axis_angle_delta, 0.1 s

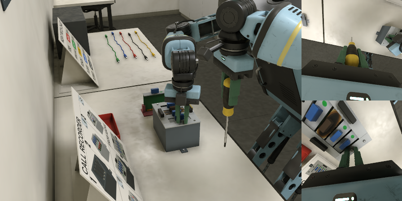R 477 82 118, 0 0 -100, -89 46 0, 15. L 435 313 312, -1 0 -100, 1 -100 0, 29. Base. Camera 794 965 702, -20 -85 -48, -97 25 -4

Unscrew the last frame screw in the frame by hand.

right position: -0.1 0.1 0.0; rotation: 0.00 0.00 -1.00 11.5
left position: 0.0 0.0 0.0; gripper: 0.0
base: 0.0 0.0 0.0
